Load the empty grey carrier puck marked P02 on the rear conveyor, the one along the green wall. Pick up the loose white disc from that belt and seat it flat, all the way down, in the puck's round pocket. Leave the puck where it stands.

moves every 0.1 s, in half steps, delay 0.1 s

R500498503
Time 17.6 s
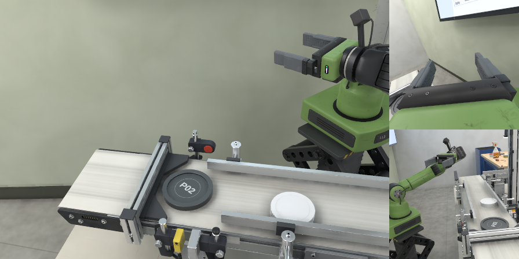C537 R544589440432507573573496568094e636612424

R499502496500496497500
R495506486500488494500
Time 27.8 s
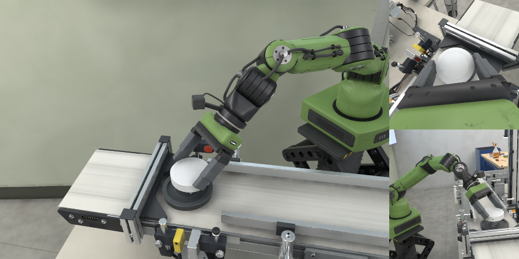C537 R484637394435567466453500588087e576594442

R501518501
R504514502
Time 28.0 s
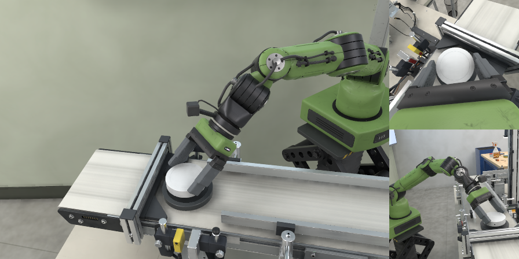C537 R481641394434567465453500588087e575596441

R503512503
R500508503
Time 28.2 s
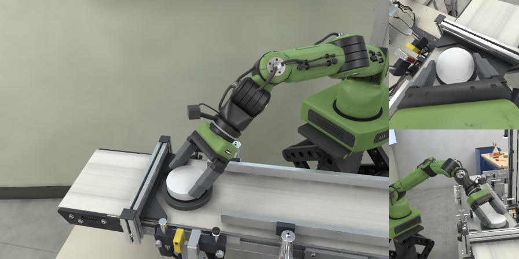C537 R481643394434567465453500588087e576597441

hold
hold
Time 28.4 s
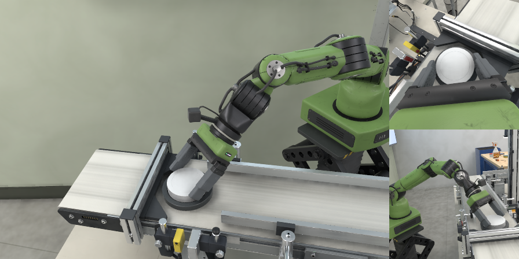C537 R481644394434567465453500588087e576597440

hold
hold
R501498501
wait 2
R501500501500500500514
hold
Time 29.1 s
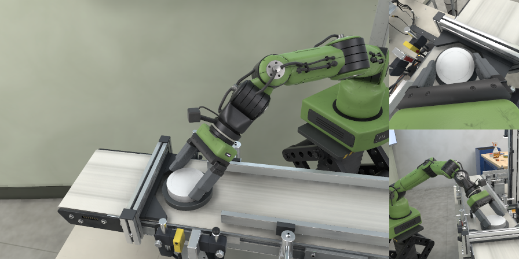C537 R481644394434567465453500588087e576597440

hold
hold
hold
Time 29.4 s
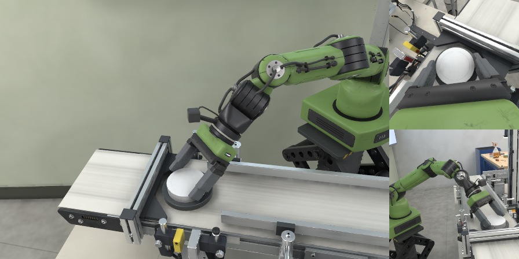C537 R481644394435567465453500588087e575598440

hold
R503486503
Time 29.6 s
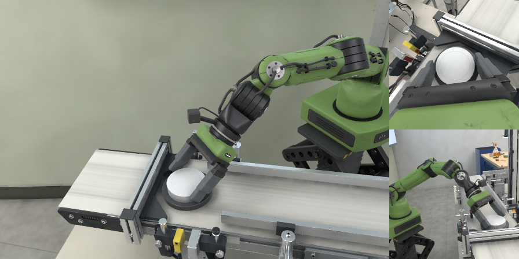C537 R481645394435567465453500588094e575598440

R505470506
R511450509499500501500
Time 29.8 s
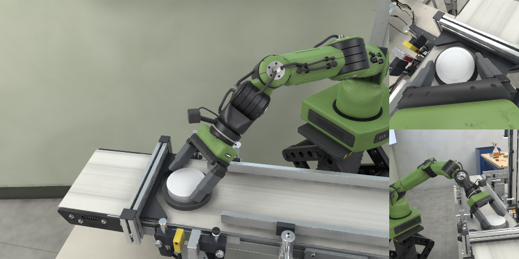C537 R481644394435567465453500588094e576597440

R519430512
R528420516497500503500
